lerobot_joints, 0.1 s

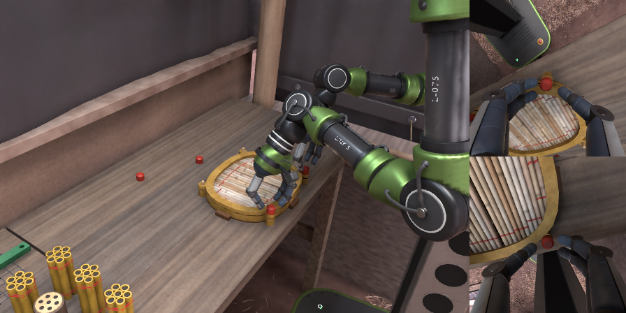R joints -32 -27 124 24 -71 134, 272 -60 70, 0 -8 -100, -25 -96 8, 32, tips 0 -26 146, 12 24 146, -12 24 147. L joints -33 -26 124 -37 -92 -100, 296 149 69, -4 -4 -100, 64 77 -5, 31, tips 0 25 145, 12 -24 146, -12 -24 146. Torso joints 700. Base. Camera 63 909 675, 34 -78 -53, -90 -43 5
{"right_j1.pos": -32.4, "right_j2.pos": -27.0, "right_j3.pos": 124.5, "right_j4.pos": 24.0, "right_j5.pos": -71.2, "right_j6.pos": 134.1, "right_grip.pos": 26, "right_thumb_x.pos": 0.0, "right_thumb_y.pos": -25.7, "right_thumb_z.pos": 146.1, "right_index_x.pos": 11.5, "right_index_y.pos": 23.7, "right_index_z.pos": 146.4, "right_middle_x.pos": -11.5, "right_middle_y.pos": 23.8, "right_middle_z.pos": 146.9, "left_j1.pos": -33.2, "left_j2.pos": -26.2, "left_j3.pos": 123.7, "left_j4.pos": -36.6, "left_j5.pos": -92.1, "left_j6.pos": -99.8, "left_grip.pos": 25, "left_thumb_x.pos": 0.0, "left_thumb_y.pos": 24.7, "left_thumb_z.pos": 145.0, "left_index_x.pos": 11.5, "left_index_y.pos": -24.0, "left_index_z.pos": 146.5, "left_middle_x.pos": -11.5, "left_middle_y.pos": -23.7, "left_middle_z.pos": 146.2, "t1.pos": 700.2, "forward.pos": 0.0, "left.pos": 0.0, "turn_left.pos": 0.0}

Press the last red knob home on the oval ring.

{"right_j1.pos": -29.8, "right_j2.pos": -23.2, "right_j3.pos": 123.0, "right_j4.pos": 25.2, "right_j5.pos": -74.0, "right_j6.pos": 132.5, "right_grip.pos": 25, "right_thumb_x.pos": 0.0, "right_thumb_y.pos": -25.2, "right_thumb_z.pos": 146.1, "right_index_x.pos": 11.5, "right_index_y.pos": 23.2, "right_index_z.pos": 146.0, "right_middle_x.pos": -11.5, "right_middle_y.pos": 24.2, "right_middle_z.pos": 146.9, "left_j1.pos": -29.5, "left_j2.pos": -21.8, "left_j3.pos": 121.8, "left_j4.pos": -36.7, "left_j5.pos": -92.1, "left_j6.pos": -104.4, "left_grip.pos": 25, "left_thumb_x.pos": 0.0, "left_thumb_y.pos": 24.8, "left_thumb_z.pos": 145.0, "left_index_x.pos": 11.5, "left_index_y.pos": -24.1, "left_index_z.pos": 146.4, "left_middle_x.pos": -11.5, "left_middle_y.pos": -24.0, "left_middle_z.pos": 146.1, "t1.pos": 700.1, "forward.pos": -0.1, "left.pos": -0.1, "turn_left.pos": 0.0}
